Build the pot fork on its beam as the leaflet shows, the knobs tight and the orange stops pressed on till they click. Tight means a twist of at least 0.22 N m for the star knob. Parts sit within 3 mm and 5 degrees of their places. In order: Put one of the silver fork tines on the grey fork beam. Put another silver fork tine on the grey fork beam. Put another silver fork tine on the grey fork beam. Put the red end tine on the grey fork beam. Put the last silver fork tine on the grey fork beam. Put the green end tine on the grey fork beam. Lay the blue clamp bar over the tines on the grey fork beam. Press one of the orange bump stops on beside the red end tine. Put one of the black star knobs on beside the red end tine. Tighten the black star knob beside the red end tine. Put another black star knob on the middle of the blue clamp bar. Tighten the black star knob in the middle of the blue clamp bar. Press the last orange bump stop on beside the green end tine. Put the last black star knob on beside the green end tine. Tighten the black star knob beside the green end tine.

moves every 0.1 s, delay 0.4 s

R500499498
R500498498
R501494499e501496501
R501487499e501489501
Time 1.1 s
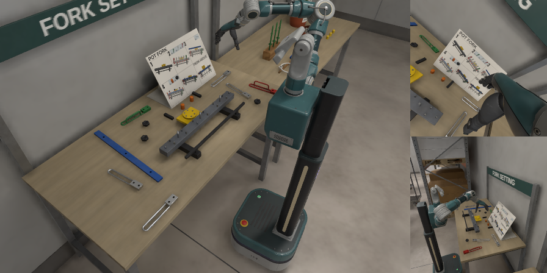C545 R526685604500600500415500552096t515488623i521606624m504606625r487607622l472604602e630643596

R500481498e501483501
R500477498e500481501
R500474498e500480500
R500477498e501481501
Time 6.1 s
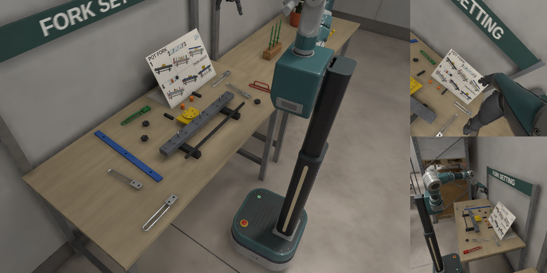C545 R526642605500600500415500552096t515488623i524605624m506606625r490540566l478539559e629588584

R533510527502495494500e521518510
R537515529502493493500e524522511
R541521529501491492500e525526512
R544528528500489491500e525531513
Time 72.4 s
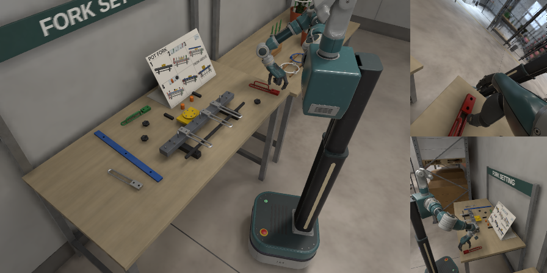C545 R599751611500600500586500448065t515507625i523587626m507587625r490540566l479539559e637652618

R500511498500499501500
R501506498
R501502499
hold
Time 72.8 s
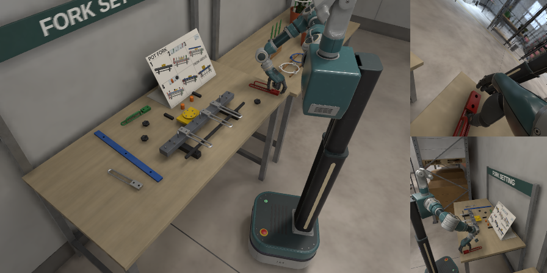C545 R599759611501600500586499448065t515507625i523587626m507587625r490540566l479539559e633654619

Rt500501500i500499500m500498500
Rt500504500i500496500m500495500
Rm500495500
Rt500504500i500496500m500495500
Rt500504500i500495500m500495500
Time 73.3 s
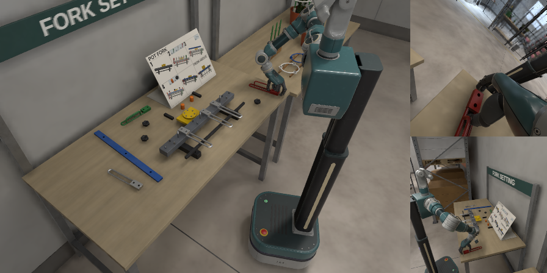C545 R599761611500600500586500449065t515507625i523587626m507587625r490540566l479539559e631656619

Rt500504500m500495500
Rt500504500i500495500m500495500
Rt500504500i500495500m500499500
Rt500504500i500495500
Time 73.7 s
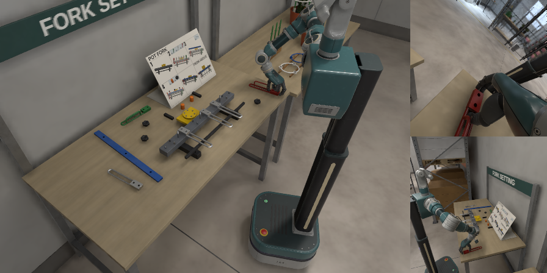C545 R599761611500600500586500449057t515510625i523583626m507581626r490540566l479539559e631656619

Ri500498499m500497499
Rt501521496i499490498m499488497r500500498l500500499
Rt503538489i499481496m499481494r500500497l500500497
Rt505546483i498477494m499478492
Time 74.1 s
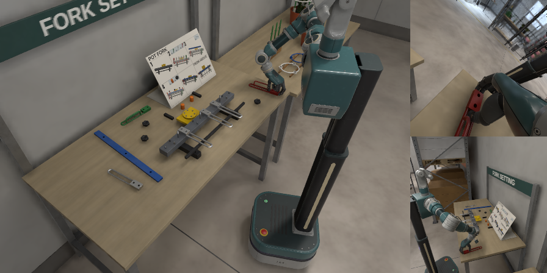C545 R599761611500600500586500449048t515514625i523577626m507577626r490540566l479539559e631656619

Rr500500497l501500497
Rt505546482i498475493m499476491r500500497l501501498
Rl501501498
Rr500500497l500500498
hold
Ri497475493r500501497l500500498
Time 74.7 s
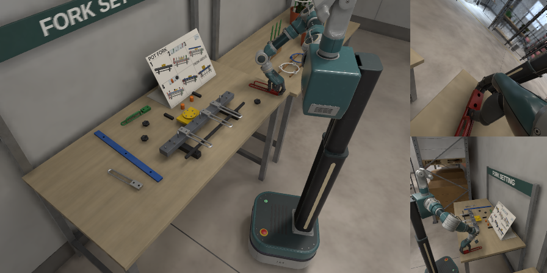C545 R599762611500600500586500449043t515517624i523576625m506576625r490540562l479539556e631656619

hold
R501493498
R501485498r499501498l500501499
R501480499
R500478499
R501484499t504545482r500502499l500501499
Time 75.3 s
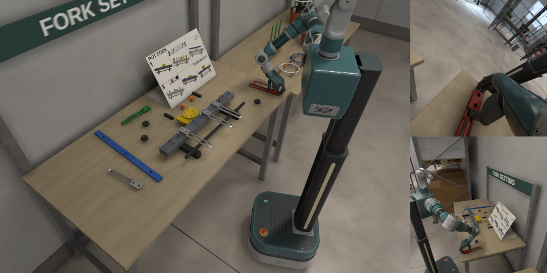C545 R599762611500600500586500449043t515517625i524576625m506576625r490541558l479540553e631656619

hold
R500499499
hold
hold
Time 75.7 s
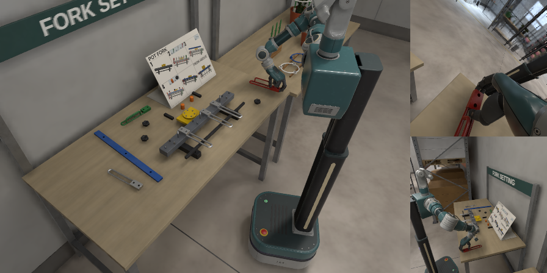C545 R599754611500600500586500449043t515517625i523576625m506576625r490541557l478541552e635652618

R494497493501504500500
R485495486501509500500
R473492478500515500500
R464490470500521500500
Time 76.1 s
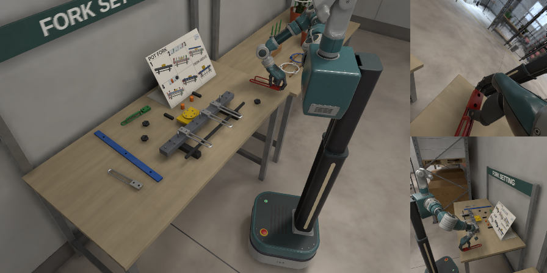C545 R599753611500600500586500449043t515517624i523576625m506576625r490543556l478542551e636652618

R457488465500525500500
R453487462500527501500
R452486460500528501500
R452486459500529501500
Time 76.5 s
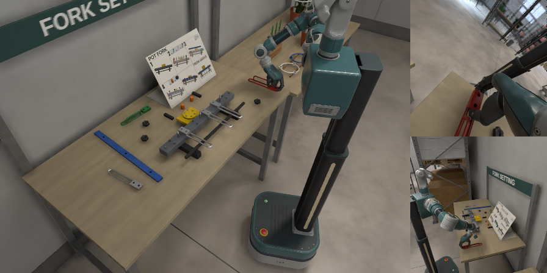C545 R591750604500600500577500436043t515517624i523576625m506576625r490543556l478542551e632654619

R451486459500529501500
R452486459500529501500
R452486460500529501500
R452486460500529501500
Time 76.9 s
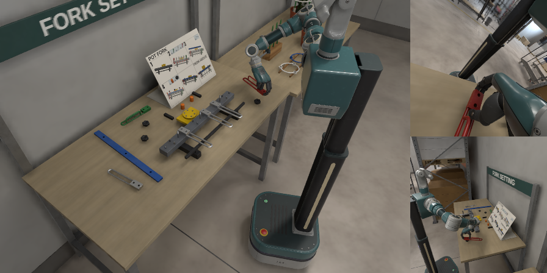C545 R574746590500600500550500414043t515517624i523576625m506576625r490543556l478542551e626658620

R452487460500529501500
R453487460500529501500e470508498
R453486460501529501500e466505497
R452485459501528501500
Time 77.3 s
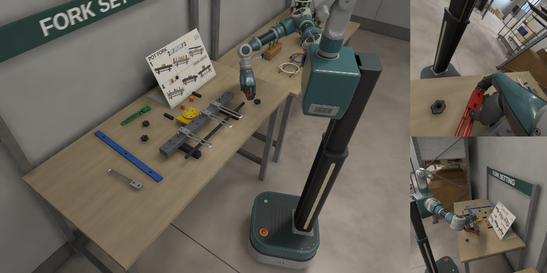C545 R553740574501600500510500401043t515517624i523576625m506576625r490543556l478542551e618662621

R452486458500528501500
R452486459500529502500
R451486459500529502500
R451485459501529501500
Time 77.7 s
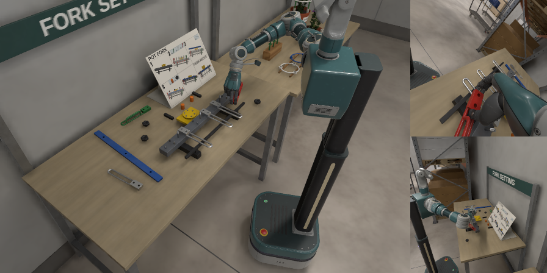C545 R533735557501600501468501405043t515517624i523576625m506576625r490543556l478542551e604666620

R450485460501529501500
R450485460501529501500e444504468
R451485460501529502500
R452485459501529502500
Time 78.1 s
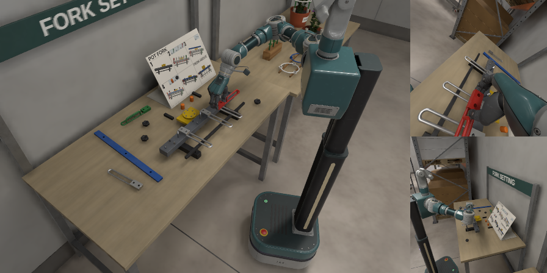C545 R510729538501600500429501429043t515517624i523576625m506576625r490543556l478542551e579670613

R452486459501529501500
R452489460501530501500
R453497462501532501500
R456508465501535501500e463503431
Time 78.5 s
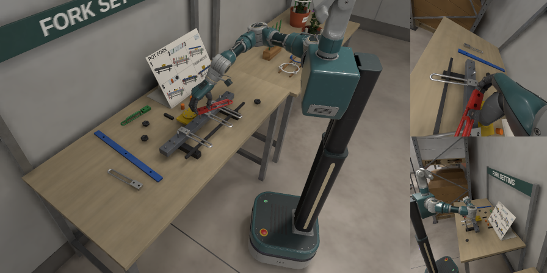C545 R491723524501600500409501460043t515517624i523576625m506576625r490543556l478542551e561672601

R466523472501536501500e473509433
R476535480502535501500e483516437
R486540489501529501500e492520450
R494538495501523501500e498519463
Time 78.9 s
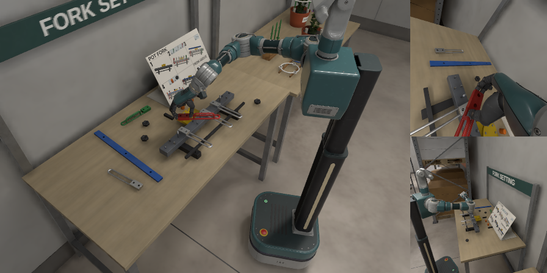C545 R471720507501600499400501502043t515517624i523576625m506576625r490543556l478542551e540674577

R499530500501514501500e501515478
R501521500501506501500e501510487
R501511500
R501504500500501500500
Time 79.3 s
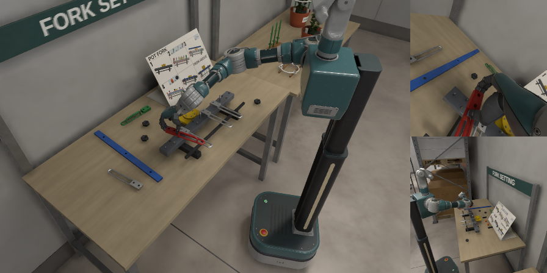C545 R459732498501600499413501549043t515517624i523576625m506576625r490543556l478542551e533679552

hold
hold
hold
hold
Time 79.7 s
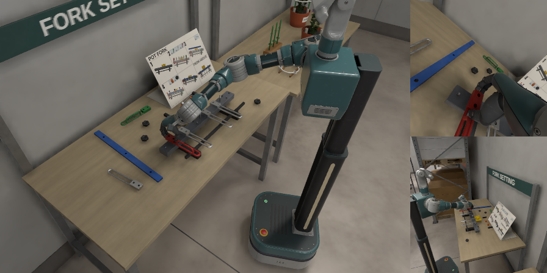C545 R459742498500600500420500560043t515517624i523576625m506576625r490543556l478542551e533683546

hold
R502499500
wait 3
R502498498500499500500
R502498497
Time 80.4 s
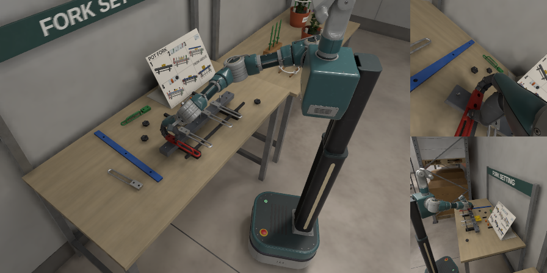C545 R459742498500600500420500560043t515517624i523576625m506576625r490543556l478542551e533684546

R502502498
R502507498
R501510499
R501509499
R501505499
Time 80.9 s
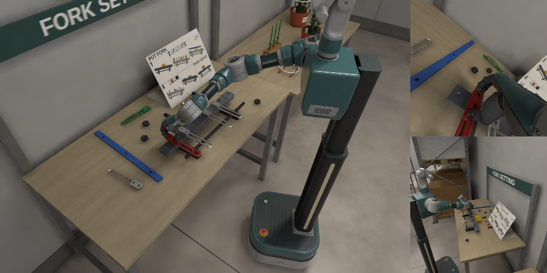C545 R459742497500600500420500560043t515517624i523576625m506576625r490543556l478542551e533684547

hold
hold
Rt502535489i498480495m500482494
Rt500513498i499493499m500494499
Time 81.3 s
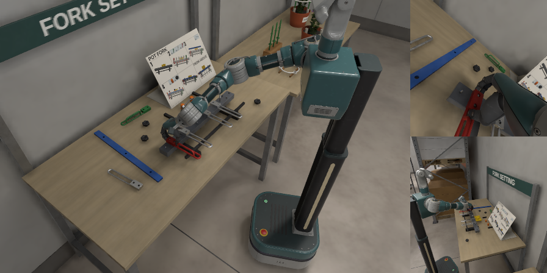C545 R459746497500600500420500560043t515517624i523576625m506576625r490543556l478542551e534686546

Rt500499500i500501500m500501500
Rt500499500
Rt500499500i500502500m500502500
Rt500499500i500502500m500502500
Rt500495500i500505500m500505500r500499501l500499501
Rt500490499i500511500m500510500r500499502
Rt500492500i500509500r500498506l501498505
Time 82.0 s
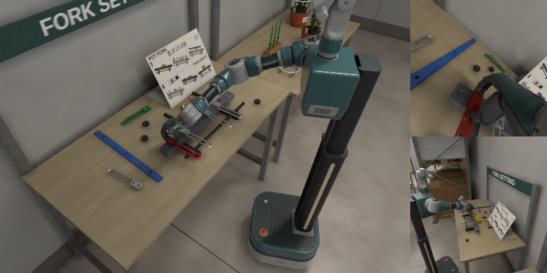C545 R459746497500600500420500560048t515515625i523577625m506577625r490543556l478542551e534686545

Rt500496500i500504500m500504500r500499504l500499503
R501498500i500499500r500499507l501499506
R501492500t501501500m500499500r500499505
R501485499l501499504
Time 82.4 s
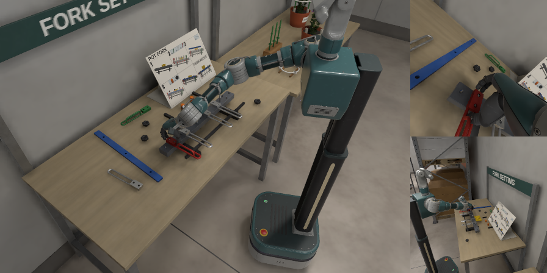C545 R459746497500600500420500560062t515508624i523586625m506585626r490542557l478541552e534686545

R501481499
R501483500r500500501
R501490499
hold
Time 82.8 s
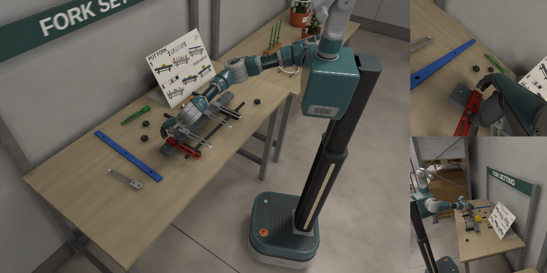C545 R459744497500600500420500560066t515506624i523587625m506587625r490540565l479539558e534685546

hold
hold
hold
B504504500
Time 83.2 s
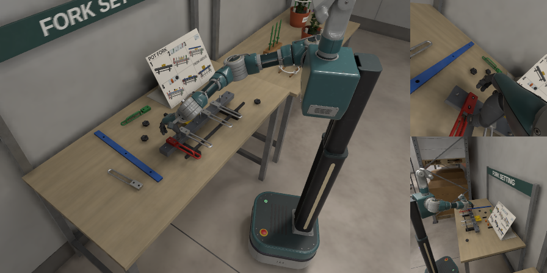C545 R459739497500600500420500560065t515507624i523587625m506587625r490540566l479539559e533683547

B510509500
B517517499
B524523499
B531530499
B536535499
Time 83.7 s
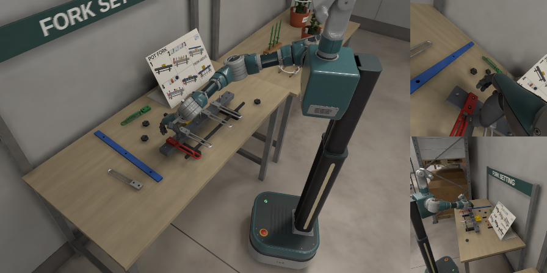C545 R459739497500600500420500560065t515507624i523587625m506587625r490540566l479539559e532683546

B541540499
B544543499
B547546499
B549547499
